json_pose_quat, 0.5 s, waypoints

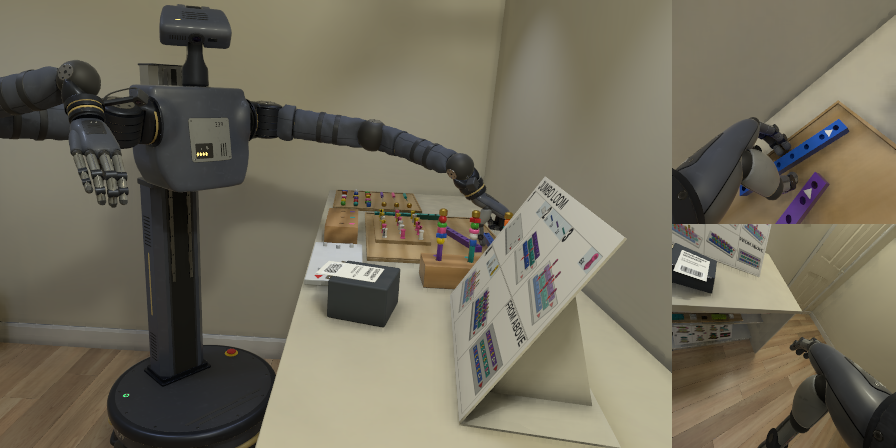R 415 -400 207, 0 0 -100, 98 -18 0, 96, tips 15 -30 113, 21 123 113, 4 124 114, -13 124 110, -29 118 91. L 728 474 27, 0 0 -100, -78 -62 0, 34, tips 15 -23 124, 24 -72 125, 6 -71 125, -10 -40 66, -22 -39 60. Base. Camera 1311 -761 410, -66 70 -26, 72 69 4
{"right": {"position": [0.415, -0.400, 0.207], "rotation": [0.001, 0.767, 0.641, -0.001], "gripper": 0.096, "thumb": [0.015, -0.030, 0.113], "index": [0.021, 0.123, 0.113], "middle": [0.004, 0.124, 0.114], "ring": [-0.013, 0.124, 0.110], "little": [-0.029, 0.118, 0.091]}, "left": {"position": [0.728, 0.474, 0.027], "rotation": [0.000, 0.901, -0.434, 0.001], "gripper": 0.034, "thumb": [0.015, -0.023, 0.124], "index": [0.024, -0.072, 0.125], "middle": [0.006, -0.071, 0.125], "ring": [-0.010, -0.040, 0.066], "little": [-0.022, -0.039, 0.060]}, "base": [0.000, 0.000, 0.000]}

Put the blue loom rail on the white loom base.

{"right": {"thumb": [0.015, -0.030, 0.112], "middle": [0.004, 0.123, 0.114], "ring": [-0.013, 0.124, 0.111], "little": [-0.029, 0.120, 0.090]}, "left": {"position": [0.727, 0.474, 0.027], "gripper": 0.018, "thumb": [0.015, -0.030, 0.124], "index": [0.024, -0.063, 0.125], "middle": [0.006, -0.064, 0.125], "little": [-0.021, -0.038, 0.060]}}
